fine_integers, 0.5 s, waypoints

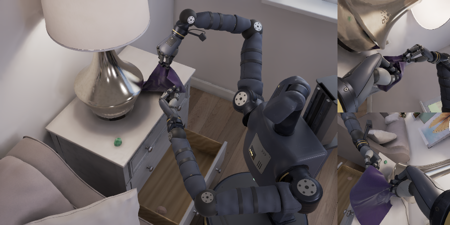R 360 -467 981, 14 -6 -99, 84 53 8, 0, tips 15 39 125, 24 51 126, 4 49 126, -10 43 55, -22 42 51. L 350 -373 924, -67 -71 22, -72 69 1, 0, tips 15 -38 125, 24 -48 125, 7 -49 127, -10 -43 56, -22 -42 51. Camera 692 661 2007, -19 -63 -75, -96 28 1
35954,-46718,98086,14476,26172,184,0,1487,3904,12522,2367,5082,12590,382,4860,12596,-995,4320,5533,-2189,4174,5052,34974,-37329,92356,5485,-12670,6770,0,1450,-3792,12518,2404,-4822,12505,666,-4865,12650,-1005,-4321,5570,-2183,-4161,5095

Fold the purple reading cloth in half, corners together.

36819,-50248,102811,17998,24065,172,0,1642,5816,11830,2198,4184,12239,488,3927,12068,-1021,4310,5523,-2151,4174,5057,35965,-38450,101517,6659,-13440,7445,0,1958,-7417,10648,1862,-3270,11791,354,-3021,11465,-1021,-4351,5553,-2144,-4159,5091
